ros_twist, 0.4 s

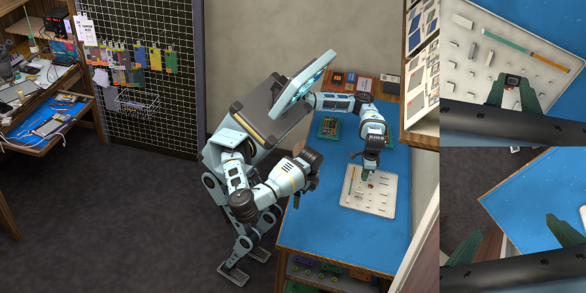R 389 -212 1057, 0 0 -100, 0 100 0, 110. L 497 198 922, 0 0 -100, -47 88 0, 25. Base. Camera 850 -1358 2329, -47 60 -65, 79 61 0

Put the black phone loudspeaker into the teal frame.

right_twist: {linear: {x: 0.000, y: 0.000, z: 0.000}, angular: {x: 0.00, y: 0.00, z: 0.00}}
right_gripper: {position: 0.110}
left_twist: {linear: {x: -0.037, y: 0.215, z: 0.004}, angular: {x: 0.00, y: 0.00, z: -0.02}}
left_gripper: {position: 0.023}
cmd_vel: {linear: {x: 0.000, y: 0.000}, angular: {z: 0.000}}
